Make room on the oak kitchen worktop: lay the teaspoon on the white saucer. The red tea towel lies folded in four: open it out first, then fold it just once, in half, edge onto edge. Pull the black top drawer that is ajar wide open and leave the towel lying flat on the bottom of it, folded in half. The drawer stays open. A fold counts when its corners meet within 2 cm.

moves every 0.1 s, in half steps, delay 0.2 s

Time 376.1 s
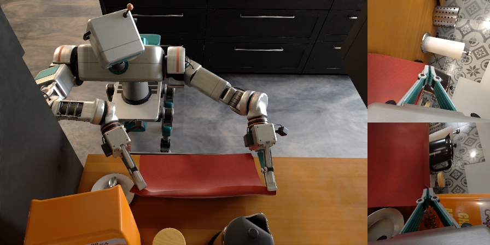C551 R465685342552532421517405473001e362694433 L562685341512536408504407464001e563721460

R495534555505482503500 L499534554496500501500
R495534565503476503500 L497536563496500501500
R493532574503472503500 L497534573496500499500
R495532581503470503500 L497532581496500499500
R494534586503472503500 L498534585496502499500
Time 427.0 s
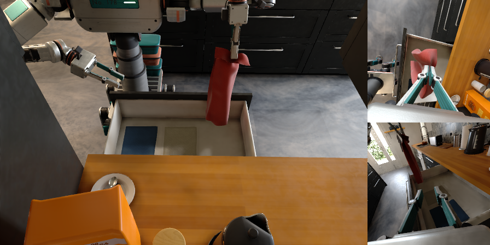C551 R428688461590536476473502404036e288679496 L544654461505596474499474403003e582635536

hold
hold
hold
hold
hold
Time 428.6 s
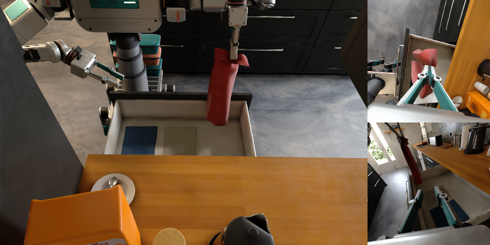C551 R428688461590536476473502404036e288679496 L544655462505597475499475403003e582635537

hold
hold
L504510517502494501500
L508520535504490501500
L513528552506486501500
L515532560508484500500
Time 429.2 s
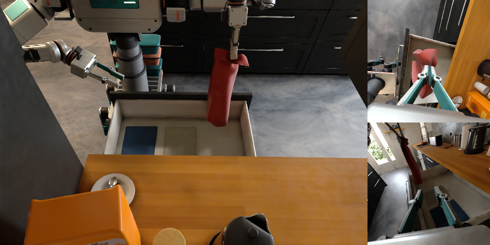C551 R428688461590536476473502404036e288679496 L544655462505597475499475403003e582636537

L514536565508482500500
L513536563509482502500
L511534553509484502500
L508528541508488500500
L505524530506490501500
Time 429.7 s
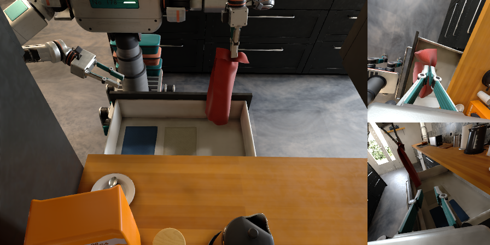C551 R428688461590536476473502404036e288679496 L547661473507598480509479403003e584641545

L502522526506492501500
L503528530506492501500
Re498500500 L503534536509490502500e502510533
L503540538509490502500
L503540538509488502500
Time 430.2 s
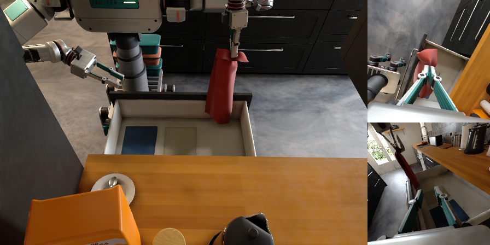C551 R428688461590536476473502404036e288679496 L548666480508598485517483403003e584644550

L503530530
hold
hold
hold
hold
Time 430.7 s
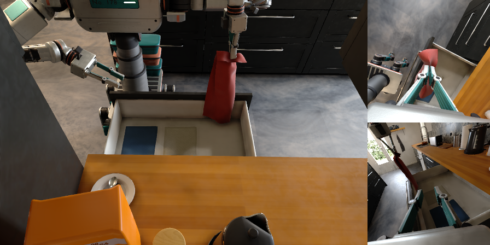C551 R428688461590536476473502404036e288679496 L548673486508599489523488403003e585646556

hold
hold
hold
hold
hold
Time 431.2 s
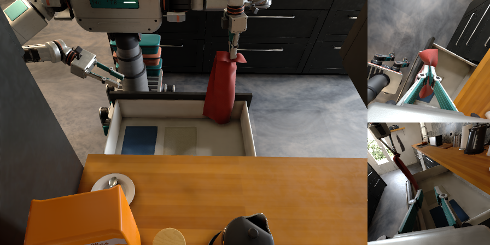C551 R428688461590536476473502404036e288679496 L548673486508599490523488403003e585646556

hold
L487500499
L477502499
L467504498
L465506498
L462506497
L464508496
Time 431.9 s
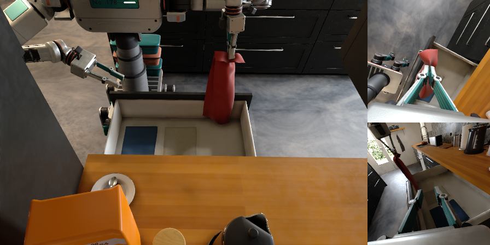C551 R428688461590536476473502404036e288679496 L545673486508599490523488403003e585645554

L469514491
L476520485498500500500
L485524479
L491524473
L497524462496502499500
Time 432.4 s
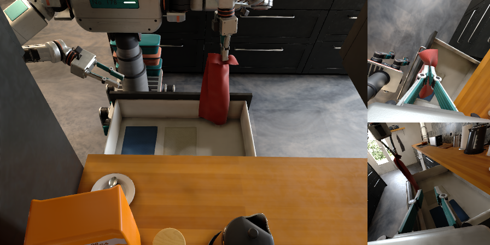C551 R428688461590536476473502404036e288679496 L539676484508599489523488403003e584644550

L500524449494504499500
L501522438492506500500
L502522432492506500500
L502522430489506498500
L503524427489506498500
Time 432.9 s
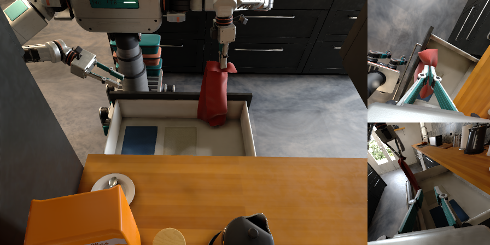C551 R428688461590536475473502404036e288679496 L538680477508599487521486403003e584644547

L504528425489508497500
L505530420489508497500
L506536416486508495500
L506538414486508495500
L508542416485508496500
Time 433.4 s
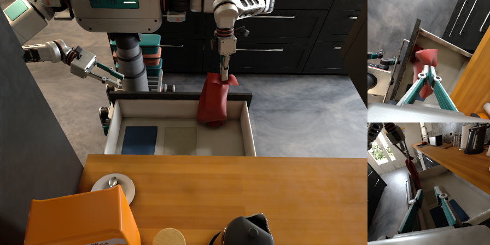C551 R428688461590536475473502404036e288679496 L539686462509598481516479403003e583643538

L509546418485508496500
L509550420485508496500
L508554422483508496500
L509556426483508496500
L509558428481506496500
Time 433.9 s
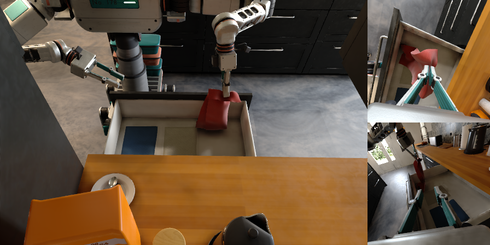C551 R428688461590536475473502404036e288679496 L540693447510596473511472405003e582644532

L509554436483506496500e496510484
L508548447485504497500e498508490
L506532464489504498500e499502494
R500500500
hold
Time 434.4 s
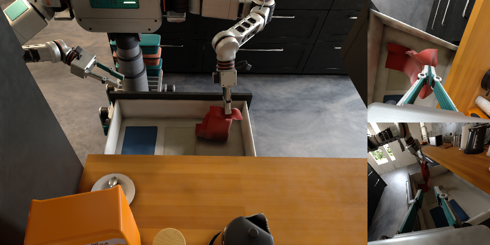C551 R428688461590536476473502404036e288679496 L542705433511592462506461408003e581647528

hold
hold
L500500500
hold
hold
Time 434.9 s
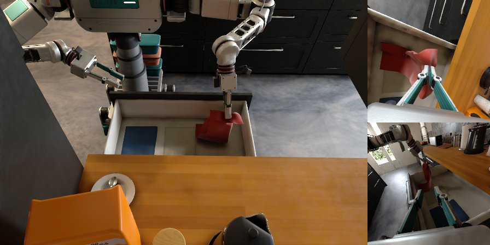C551 R428688461590536476473502404036e288679496 L542706431511591460505460409003e581647528

hold
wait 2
L503516485496502499500
L507534469491504498500
L509552453487506497500
L511562444485508497500
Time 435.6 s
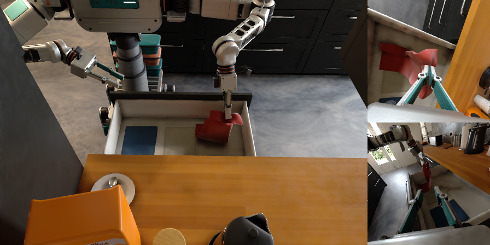C551 R428688461590536476473502404036e288679496 L542708430511590459505458409003e580647528

L513566441483510496500
L512566439483510496500
L512568439483510496500
L512570439481508498500
L511570442481508498500
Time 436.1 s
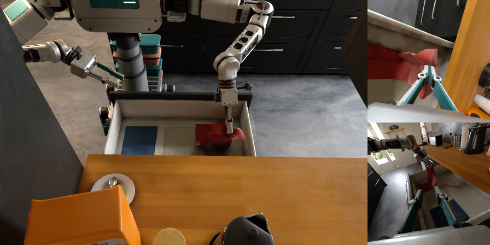C551 R428688461590536476473502404036e288679496 L545720418510586450499449414003e579652524

L509572444479506499500
L507572445477504499500
L507572445475504500500
L507572445475502500500
L505572445475502500500
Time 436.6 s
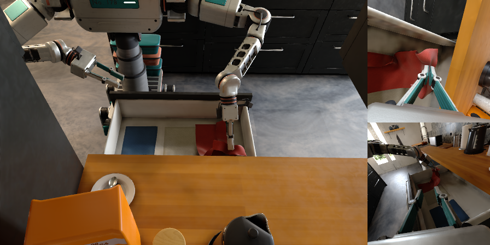C551 R428688461590536476473502404036e288679496 L546734407509578439495439421003e577658519

L504568448477500499500
L502564448479500499500
L502560450479498499500
L503558452482498500500
L501558452482496500500e468554471
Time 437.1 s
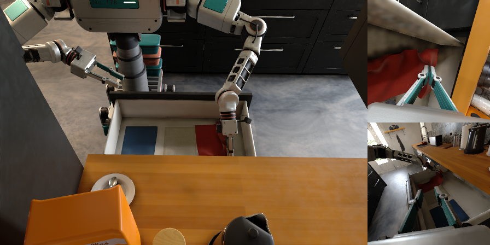C551 R428688461590536475473502404036e288679496 L547747397509569428495428431003e573666514

L501556454482496500500e466554471
L500552459482494500500
L499548463484494502500
L499544469486494501500
L498538474488494501500
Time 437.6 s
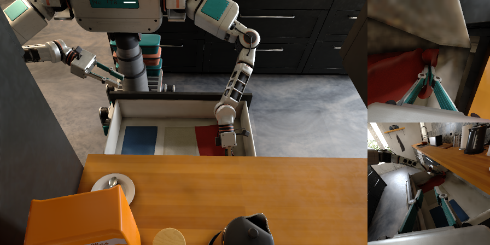C551 R428688461590536475473502404036e288679496 L547757389510561422497421438003e568674510

L498528484492494500500
hold
hold
hold
hold
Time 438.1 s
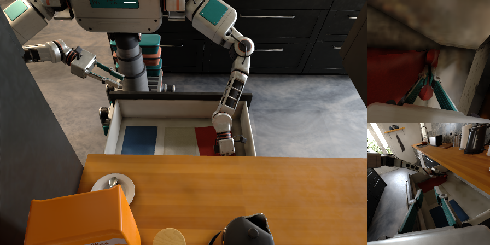C551 R428688461590536476473502404036e288679496 L547763385513556418499418443003e563683507

L500500498
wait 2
L500502500
L500506500
L500510500
L500512498
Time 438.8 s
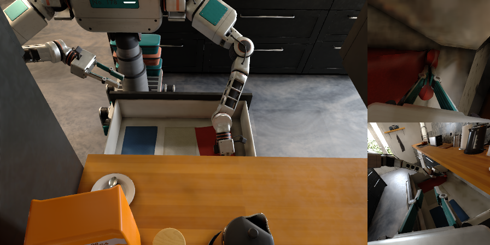C551 R428688461590536476473502404036e288679496 L547763385513556418499418443003e562683507

L500514498
L500514500
L500514500
L500500500
hold
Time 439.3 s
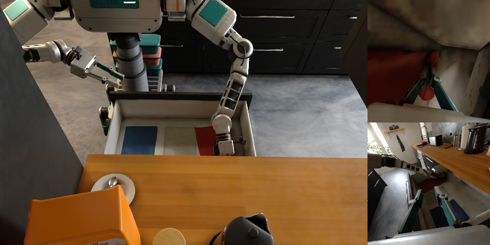C551 R428688461590536476473502404036e288679496 L547765385513556418499417444003e561685507

hold
hold
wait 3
L500500502500500500509
L500496500
L500490498500500500519
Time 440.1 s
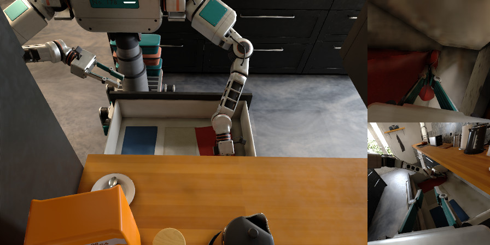C551 R428688461590536476473502404036e288679496 L547765385513556418499418443003e561685507

L499486496
L499488496500500500504
L501488494
L501492496
hold
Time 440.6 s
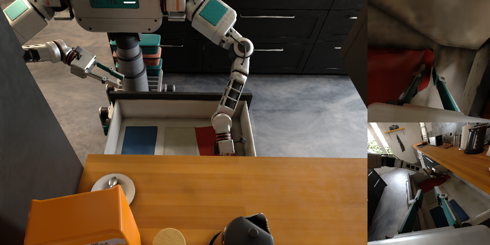C551 R428688461590536476473502404036e288679496 L547763384513556418500418443026e562684507

hold
L500498500
hold
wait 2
L496502491498500499497
L491504482496500499495
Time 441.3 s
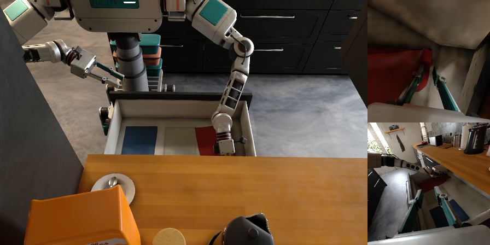C551 R428688461590536476473502404036e288679496 L547762384513556418500417444026e562683507

L486504475494500499500
L485504471492500500500
L485502471
L485502471494500499497
L485502471494500499500
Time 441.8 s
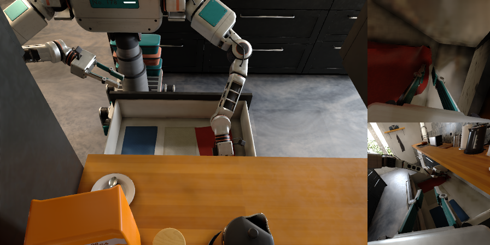C551 R428688461590536476473502404036e288679496 L545762381513554417499416446021e559685505

L483504471
L485504471496500501500
L483502471496500501500
L485500471496500499500
L483500473496500499497
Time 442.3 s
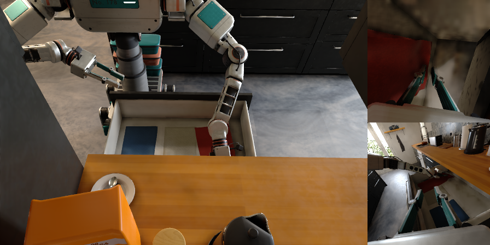C551 R428688461590536476473502404036e288679496 L542763374513551415499414449018e554689501

L487500480
L493502487498500500500
L497500495
hold
hold
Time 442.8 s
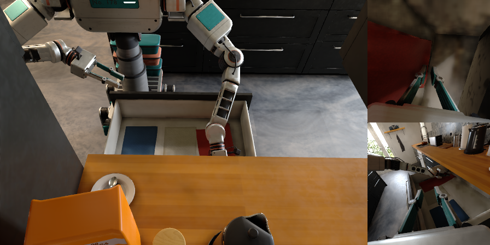C551 R428688461590536476473502404036e288679496 L539763370513549414499413451015e550691499

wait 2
L501488512
L502476526502500500503
L502466543506500501500
L504462559511502502506
L503462580519502502500
